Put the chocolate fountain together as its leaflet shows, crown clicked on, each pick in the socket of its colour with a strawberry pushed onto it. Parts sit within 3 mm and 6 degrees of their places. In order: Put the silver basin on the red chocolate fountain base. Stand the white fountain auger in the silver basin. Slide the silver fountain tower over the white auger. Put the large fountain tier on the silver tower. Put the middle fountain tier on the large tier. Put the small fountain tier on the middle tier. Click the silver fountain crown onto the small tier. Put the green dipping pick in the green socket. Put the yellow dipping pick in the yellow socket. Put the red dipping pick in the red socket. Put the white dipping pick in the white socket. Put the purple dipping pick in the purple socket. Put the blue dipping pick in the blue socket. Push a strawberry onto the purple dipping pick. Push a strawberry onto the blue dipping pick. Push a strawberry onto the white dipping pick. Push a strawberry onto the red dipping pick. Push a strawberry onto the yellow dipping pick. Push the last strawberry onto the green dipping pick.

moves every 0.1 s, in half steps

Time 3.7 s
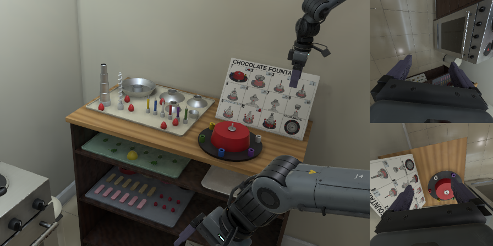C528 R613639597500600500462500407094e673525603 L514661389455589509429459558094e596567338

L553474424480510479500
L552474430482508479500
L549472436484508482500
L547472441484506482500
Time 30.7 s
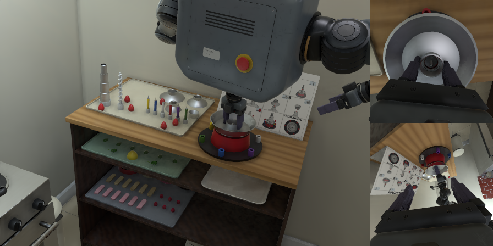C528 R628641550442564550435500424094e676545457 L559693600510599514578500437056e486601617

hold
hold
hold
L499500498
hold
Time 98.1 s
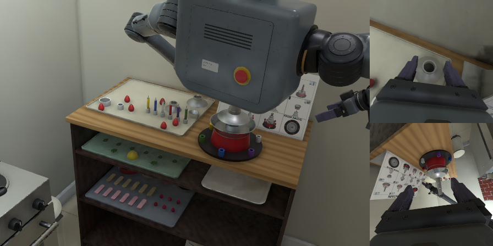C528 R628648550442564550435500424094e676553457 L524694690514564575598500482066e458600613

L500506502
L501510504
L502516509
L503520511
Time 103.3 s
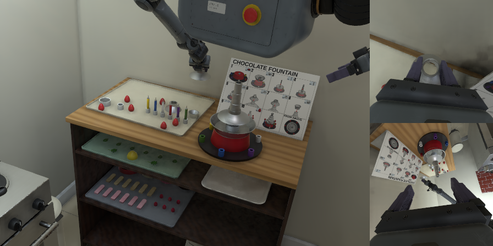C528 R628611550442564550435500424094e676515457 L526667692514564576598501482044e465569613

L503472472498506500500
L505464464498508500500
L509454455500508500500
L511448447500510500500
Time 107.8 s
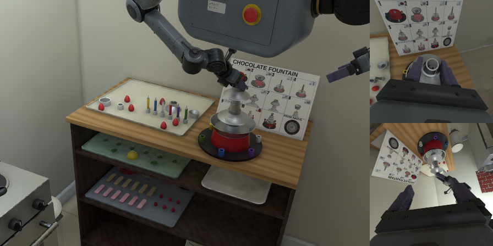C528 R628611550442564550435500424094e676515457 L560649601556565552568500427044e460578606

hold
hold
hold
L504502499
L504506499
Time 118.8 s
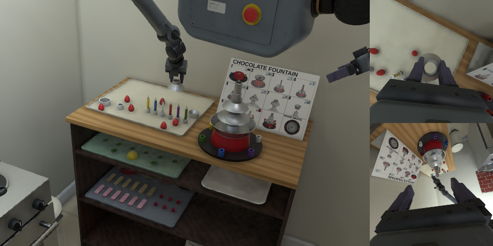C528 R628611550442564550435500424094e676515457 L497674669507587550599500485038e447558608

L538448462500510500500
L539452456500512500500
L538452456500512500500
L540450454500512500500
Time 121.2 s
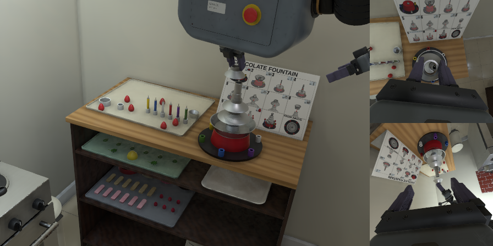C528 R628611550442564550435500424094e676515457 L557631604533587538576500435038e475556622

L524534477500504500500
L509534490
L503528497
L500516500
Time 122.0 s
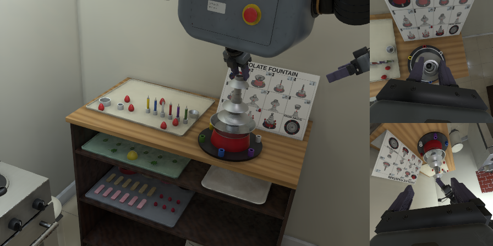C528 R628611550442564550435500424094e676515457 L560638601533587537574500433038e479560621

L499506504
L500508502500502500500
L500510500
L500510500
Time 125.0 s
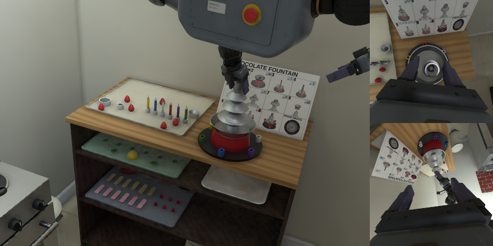C528 R628611550442564550435500424094e676515457 L560652602533587537574500433066e474565618

hold
hold
hold
L497490495
L492478490
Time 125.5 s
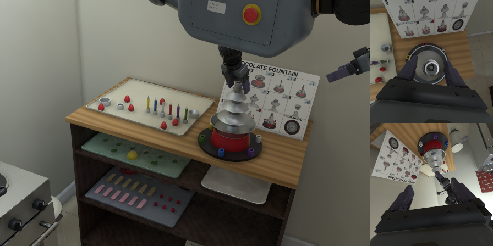C528 R628611550442564550435500424094e676515457 L560651601533587537574500433068e474564618

L487466485
L483458484500498500500
L471450491498490500500
L457450506498482501500
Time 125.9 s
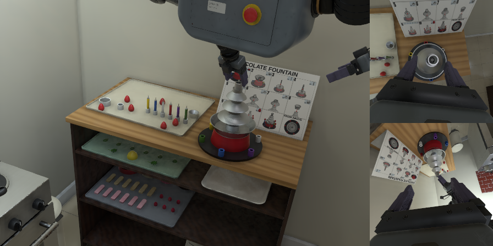C528 R628611550442564550435500424094e676515457 L555641598532587538577499436068e473563619

L452468529498476501500
L453490550498470501500e479476503
L455504557497466503500e479478501
L459506558497466503500e478484497
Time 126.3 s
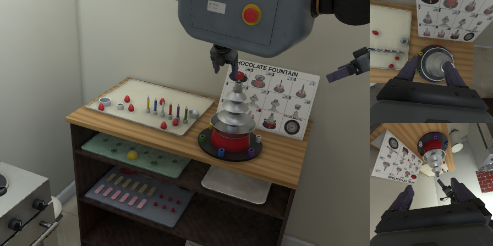C528 R628611550442564550435500424094e676515456 L546638607524588542588499452068e469558619

L458510556495468503500e472486495
L456514555496468501500
L460512556498468501500
L462512555498468501500
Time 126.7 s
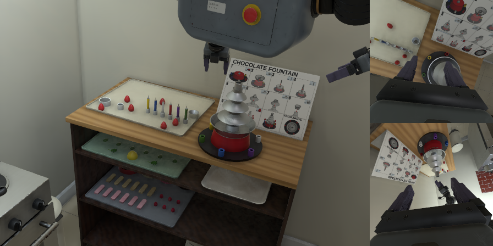C528 R628611550442564550435500424094e676515457 L536641621510590543598499478068e463556618

L463516551496468501500
L463520549496468501500
L470526546498468501500
L478530542500468502500
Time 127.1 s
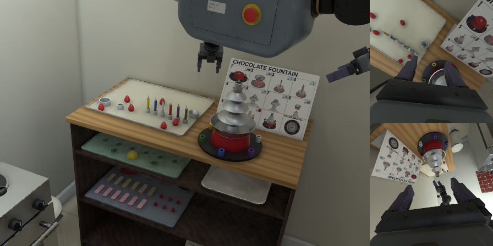C528 R628611550442564550435500424094e676515457 L528646632499591542600500503068e461556617

L481538535500468500500
L482544531500468500500
L485548529500468500500
L488548532500468500500
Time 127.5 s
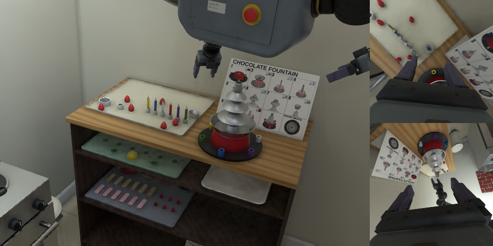C528 R628611550442564550435500424094e676515457 L525656639489591540596500528068e465560617

L489548530500468500500
L487548530500468500500e532518504
L487548530500468500500
L486546532502468500500
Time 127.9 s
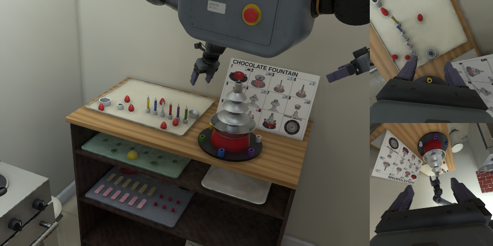C528 R628611550442564550435500424094e676515457 L522666645480591537588500548068e472565618

L485546529500468500500
L484548531500468500500
L487556530500470500500
L490566522500474500500
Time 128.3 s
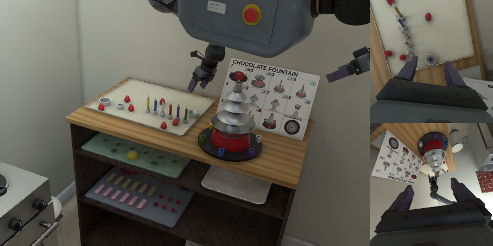C528 R628611550442564550435500424094e676515457 L519679652471591530572500569068e480571617

L497576514500482498500
L500580508502490499500
L501570504502496500500
L501556504
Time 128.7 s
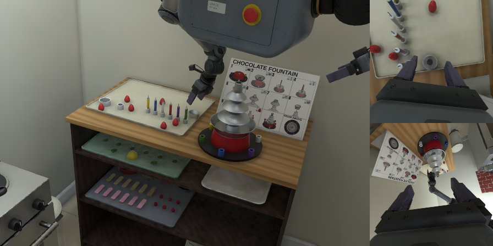C528 R628611550442564550435500424094e676515457 L519694654468591528566500575068e489580613

L500540502
L500526498
L500514498
hold
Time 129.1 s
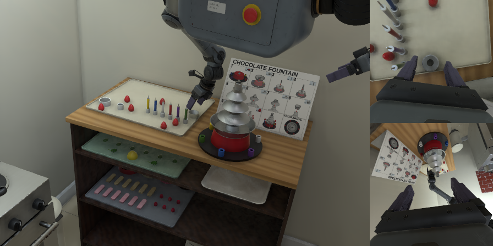C528 R628611550442564550435500424094e676515457 L519700654469591528567500574068e493583611

hold
hold
L500506500
L498512500
L498518500
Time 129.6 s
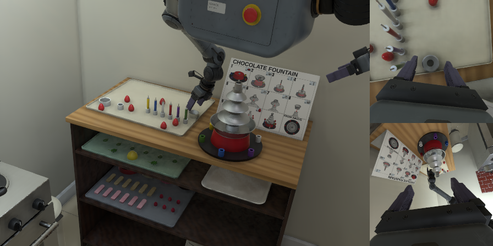C528 R628611550442564550435500424094e676515457 L518701654469591529567500574068e493584610

L498522501
L498530500
L498534500498500500500
L498532501
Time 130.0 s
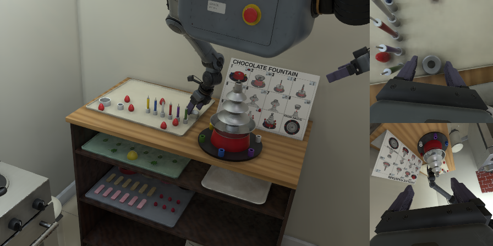C528 R628611550442564550435500424094e676515457 L518708654469591528567500574068e498588607

L499526504
L500520502
L498512500
hold
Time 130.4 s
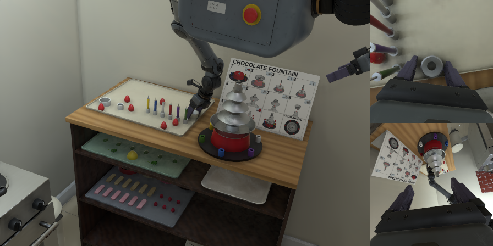C528 R628611550442564550435500424094e676515457 L518712655469591528567500574068e502591604

L500502500
hold
hold
L500500500500500500460
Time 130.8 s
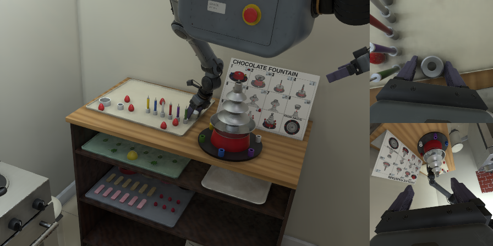C528 R628611550442564550435500424094e676515457 L518712654469591528567500574068e503591604

L500500500500500500460
L500500500500500500460
L500498500500500500460
L500498500500500500460
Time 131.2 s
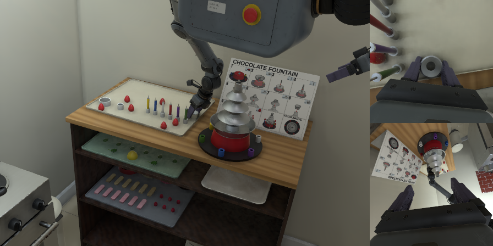C528 R628611550442564550435500424094e676515457 L518712654469591528567500574051e502591604

L500500502500500500490
L502500500500500500490
L500500500500500500490
L500500500
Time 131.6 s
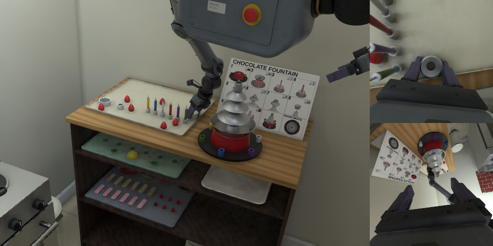C528 R628611550442564550435500424094e676515457 L518712655469591528567500574051e502591604

hold
hold
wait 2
L502488500
L502474500
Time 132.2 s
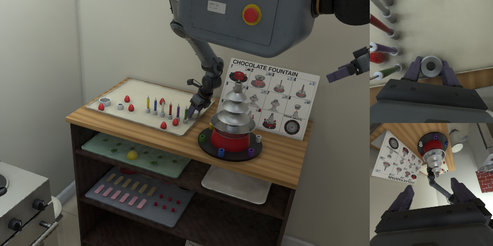C528 R628611550442564550435500424094e676515457 L518711654469591528567500574051e502590605

L500460502
L498448500
L500434502e459458531
L501426504e464454530
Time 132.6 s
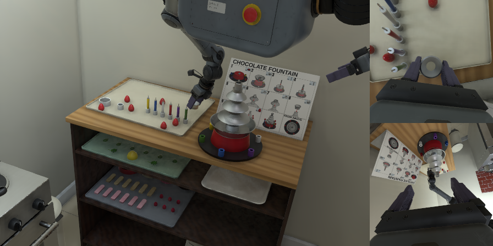C528 R628611550442564550435500424094e676515457 L518698655469591528567500574051e492583611

L503424503e465458526
R500500500 L503426497500504502500
L505426489500510502500
L509426482500516500500
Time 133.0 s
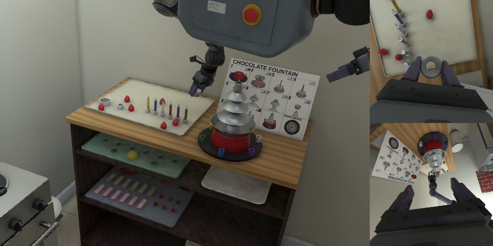C528 R628611550442564550435500424094e676515457 L519681653470591530571500571051e484574616

L514434477500524500500
L516440475498528501500
L519444474498528501500
L517446471500528500500
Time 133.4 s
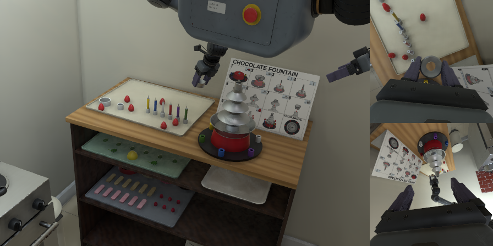C528 R628611550442564550435500424094e676515457 L522669648476591534582500557051e476567618

L517446471500530500500
L518444476500530500500
L520442476500528500500
L519442474500528500500e486470507
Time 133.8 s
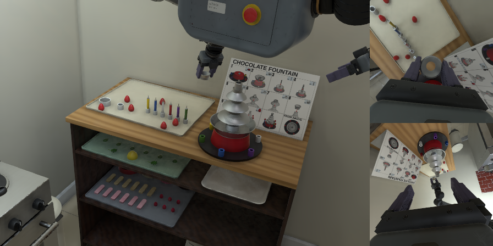C528 R628611550442564550435500424094e676515457 L526657642485591539593500537051e470561618

L517444473500528500500e491460510
L519442474500528502500e497452514
L521442472498530501500e501448513
L524442471498530500500e503446511
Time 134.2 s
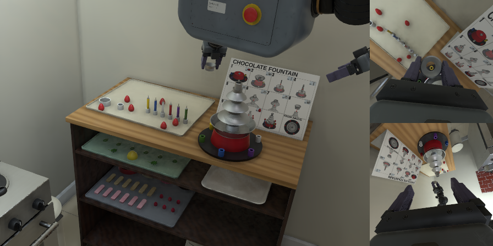C528 R628611550442564550435500424094e676515457 L531642636495591541599500512051e469551621

L524446469500528500500e507448512
L528454468500528500500e516450512
L532468462500528500500e524454512
L533480459500528502500e532464512
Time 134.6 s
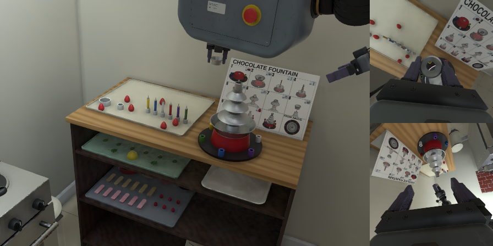C528 R628611550442564550435500424094e676515456 L537633628504591542600500490051e472540624

L538490456498530500500e533480510
Re499502498 L542498453498530500500e533496508
L541496448500528500500
L545494449500528500500
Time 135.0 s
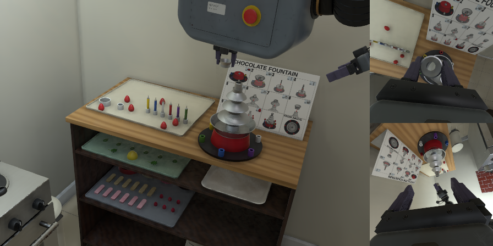C528 R628610550442564550435501424094e676515456 L546632617513591540595500469051e480538625

L541498450500530500500
L541496450500530500500
L540498452498528500500
L538504456498528500500
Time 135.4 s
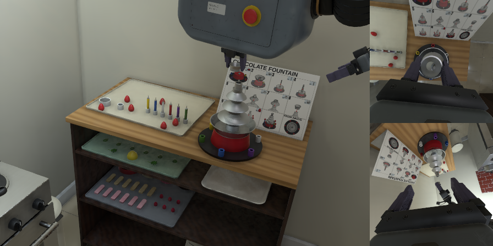C528 R628611550442564550435500424094e676515457 L555632606521591536586500448051e489539626

L529514464500524500500
L523522473500518500500
L512526484
L503526495e502512499
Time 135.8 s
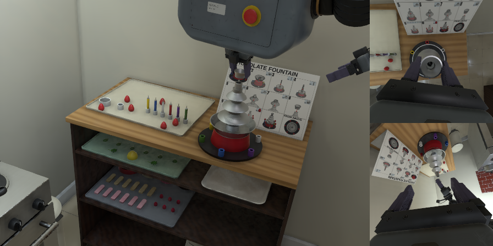C528 R628611550442564550435500424094e676515457 L559636601524591533580501439051e493543626

Re502500500 L500516500e498504500
Le498500500
hold
hold
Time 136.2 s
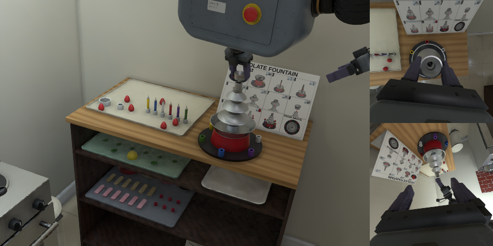C528 R628611550442564550435500424094e676515457 L559638601525591533580500440051e493544626

L500504498
L501508496
L501508496
L500508498
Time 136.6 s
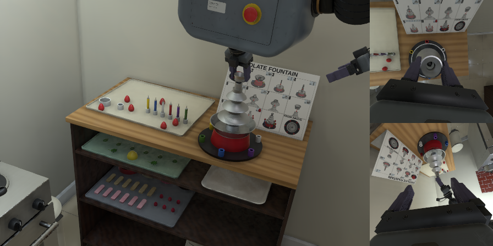C528 R628611550442564550435500424094e676515457 L559639601525591533580500440051e493545626

L500508498
L502506499
hold
L500502500
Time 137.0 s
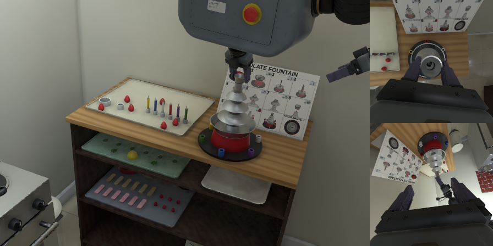C528 R628611550442564550435500424094e676515457 L560640601525591533580500440051e494546626

hold
hold
L498500500
L496500501
L496502501
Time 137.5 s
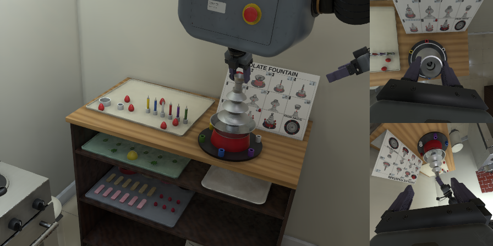C528 R628611550442564550435500424094e676515457 L559641601525591533580500440051e493546626

hold
hold
hold
L500502500
L500504500
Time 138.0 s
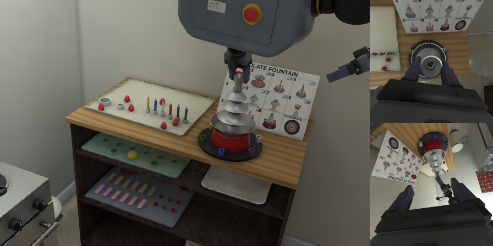C528 R628611550442564550435500424094e676515457 L559641601525591533580500440051e493546626

L500506500
L500508500
L500508500
L500506500
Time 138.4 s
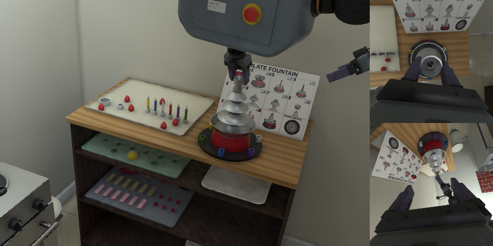C528 R628611550442564550435500424094e676515457 L559643601525591533580500440051e493547625

hold
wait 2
L500502500
hold
L500504500
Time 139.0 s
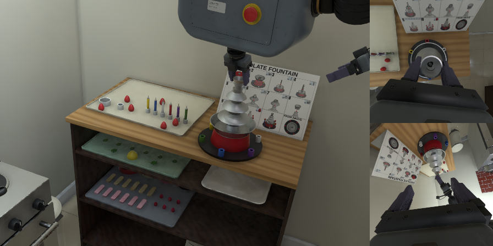C528 R628611550442564550435500424094e676515457 L559643601525591533580500440051e493548625

L502504500
hold
L500500500
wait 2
L500502500
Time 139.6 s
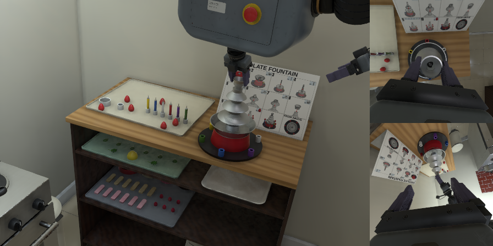C528 R628611550442564550435500424094e676515457 L559644601525591533580500440051e493548625

L500504500
L500506500
hold
L500506500
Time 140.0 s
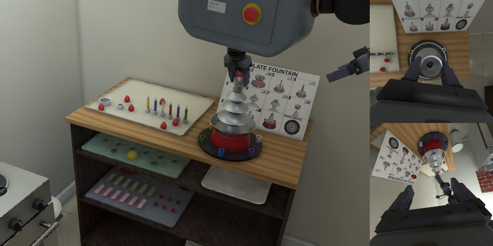C528 R628611550442564550435500424094e676515457 L559644601525591533580500440051e492548625

hold
hold
L498508500
hold
L498510500
hold
L500512498
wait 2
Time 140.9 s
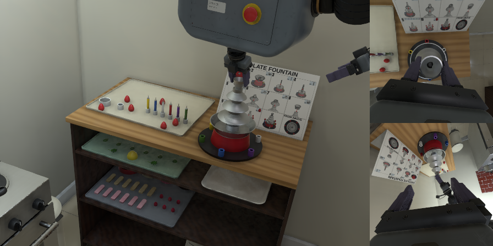C528 R628611550442564550435500424094e676515457 L559645601525591534580500440051e493549625

hold
L499510498
L497512497
hold
L499512498
L499512498
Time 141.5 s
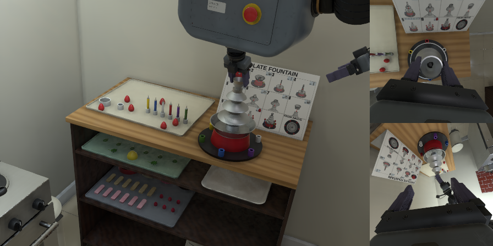C528 R628611550442564550435500424094e676515457 L559645601525591534580500440051e492549625

hold
hold
L499512496
L499514496
L499514496
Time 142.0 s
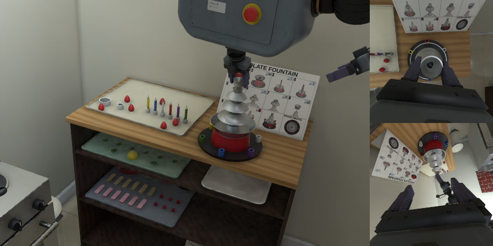C528 R628611550442564550435500424094e676515457 L559646601525591534580500440051e492549625

L499514496
hold
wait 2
L497506497
L497504497
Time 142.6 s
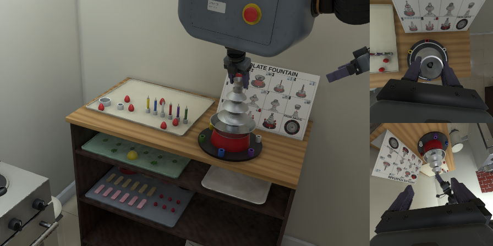C528 R628611550442564550435500424094e676515457 L559646601525591533580500440050e492550625

L498500500
L498496500
L500492500
L500490502
